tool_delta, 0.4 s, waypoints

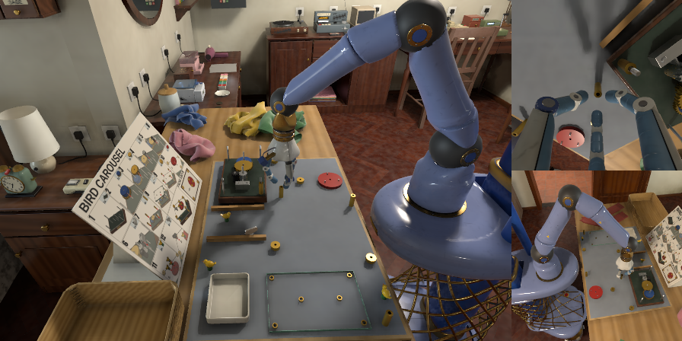R 67 572 744, 1 100 0, -31 0 95, 30, tips 0 -23 147, 20 12 147, -20 12 147. Base. Camera 648, -2 58 81, 100 3 0

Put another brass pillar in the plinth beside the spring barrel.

R504499504500501501499i499499500m500499500 B500500500
